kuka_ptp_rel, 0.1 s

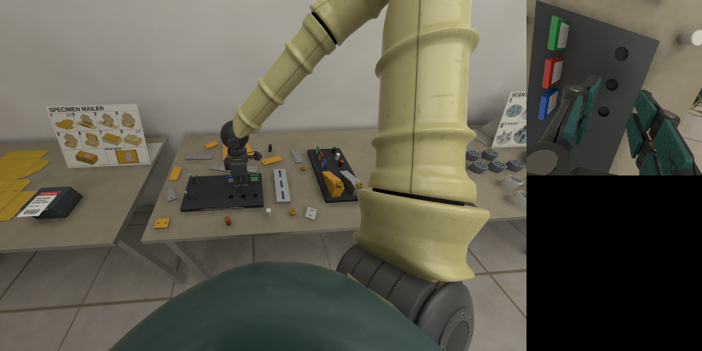R joints 142 27 24 130 -65 -40 -3, 562 -175 113, 0 0 -100, -91 41 0, 42. Torso joints 655. Base. Head -28 47. Camera 121 -38 653, 60 -32 -73, -47 -88 0

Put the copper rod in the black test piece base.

PTP_REL {A1 -0.49, A2 -3.16, A3 1.01, A4 1.52, A5 -1.07, A6 2.40, A7 4.40}
